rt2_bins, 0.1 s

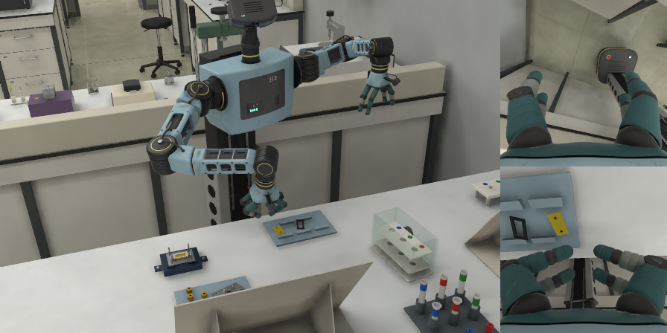R 412 -233 68, -24 10 -97, -37 -93 0, 23, tips 19 -20 109, 19 19 109, -19 20 109, -19 -20 109. L 279 403 211, 0 0 -100, 0 -100 0, 112, tips 19 66 131, 19 -66 131, -19 -66 131, -19 66 131. Base. Camera 1520 -1048 988, -72 50 -48, 59 81 -4

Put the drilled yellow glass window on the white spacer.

0 129 133 122 128 129 134 203 128 128 128 128 128 128 128 128 128 128 128 128 128 128 128 128 128 128 0 128 128 128 128 128 128 128 128 128 128 128 128 128 128 128
